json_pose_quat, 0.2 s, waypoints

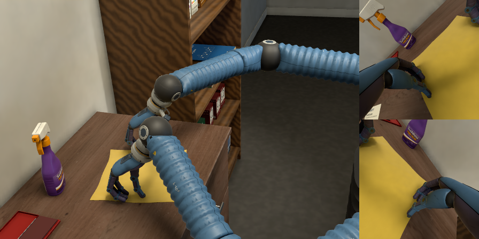R 885 125 916, -5 -1 -100, 97 24 -5, 33, tips 14 18 144, 23 65 142, 6 65 142, -10 66 137. L 832 345 916, -5 -1 -100, -97 -24 5, 33, tips 15 -17 145, 23 -65 142, 6 -65 142, -10 -66 137. Camera 333 1206 1724, 32 -80 -50, -94 -33 -7
{"right": {"position": [0.885, 0.125, 0.916], "rotation": [0.016, -0.616, -0.788, 0.019], "gripper": 0.033, "thumb": [0.014, 0.018, 0.144], "index": [0.023, 0.065, 0.142], "middle": [0.006, 0.065, 0.142], "ring": [-0.010, 0.066, 0.137]}, "left": {"position": [0.832, 0.345, 0.916], "rotation": [0.020, 0.786, -0.618, -0.017], "gripper": 0.033, "thumb": [0.015, -0.017, 0.145], "index": [0.023, -0.065, 0.142], "middle": [0.006, -0.065, 0.142], "ring": [-0.010, -0.066, 0.137]}}

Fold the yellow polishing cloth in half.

{"right": {"position": [0.885, 0.125, 0.911], "rotation": [0.016, -0.616, -0.787, 0.023], "thumb": [0.014, 0.017, 0.144], "index": [0.023, 0.065, 0.143], "middle": [0.006, 0.066, 0.142]}, "left": {"position": [0.832, 0.345, 0.911], "rotation": [0.021, 0.785, -0.618, -0.019], "thumb": [0.015, -0.018, 0.145], "index": [0.023, -0.066, 0.142], "middle": [0.006, -0.066, 0.142]}}
